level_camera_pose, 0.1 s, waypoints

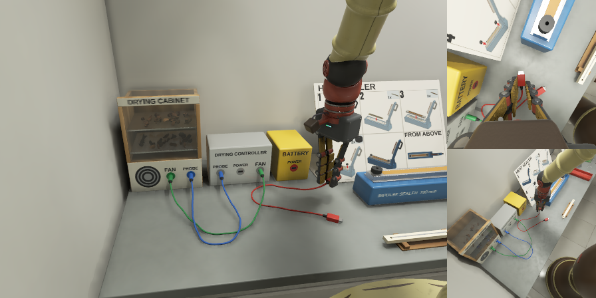R 272 382 624, 6 100 4, 52 0 -85, 17. Base. Camera 461, 0 44 90, 100 0 0
R568596406506600504552500415017 B500500500

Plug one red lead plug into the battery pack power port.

R567596407506600505566500424000 B500501501
